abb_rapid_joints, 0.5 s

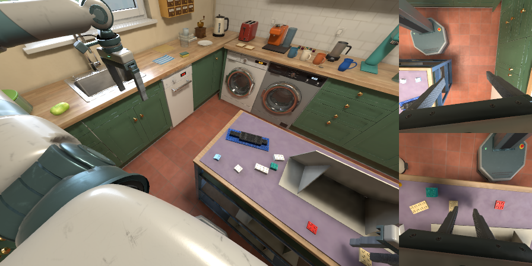R joints 89 83 -115 126 -106 69 -123, 389 -460 928, 0 1 -100, 20 98 1, 45. L joints 13 105 -4 116 107 -92 25, 399 542 1204, 0 0 -100, 0 100 0, 128. Torso joints 818. Base. Camera 118 39 1538, 54 32 -77, 51 -86 0
T_ROB_R: MoveAbsJ [88.5,83.5,-115.1,125.9,-106.2,68.7,-123.0], vmax, fine, tool0;
T_ROB_R: g_MoveTo 45.4;
T_ROB_L: MoveAbsJ [12.6,104.7,-3.8,116.5,107.0,-91.6,24.7], vmax, fine, tool0;
T_ROB_L: g_MoveTo 128.0;
Set_torso [818.3];
Set_base [0.0,0.0,0.0];

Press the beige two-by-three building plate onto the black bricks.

T_ROB_R: MoveAbsJ [88.0,86.9,-114.1,121.0,-104.0,67.7,-137.6], vmax, fine, tool0;
T_ROB_L: MoveAbsJ [12.4,104.8,-3.6,116.5,107.0,-91.6,24.7], vmax, fine, tool0;
Set_base [-0.1,-0.1,0.0];
